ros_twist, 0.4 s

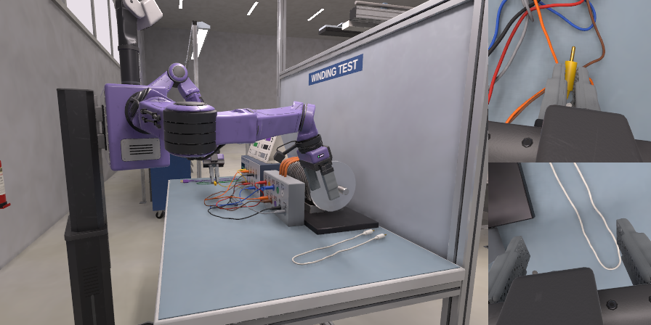R 469 -474 167, 33 -10 -94, -30 -95 0, 94. L 392 108 95, -15 -48 -87, -96 29 0, 11. Base. Camera -82 -1010 351, 48 86 -14, 87 -49 -1

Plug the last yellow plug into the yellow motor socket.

right_twist: {linear: {x: 0.000, y: 0.000, z: 0.000}, angular: {x: 0.00, y: 0.00, z: 0.00}}
right_gripper: {position: 0.094}
left_twist: {linear: {x: 0.027, y: -0.099, z: 0.019}, angular: {x: 0.01, y: 0.00, z: 0.73}}
left_gripper: {position: 0.000}
cmd_vel: {linear: {x: 0.000, y: 0.000}, angular: {z: 0.000}}
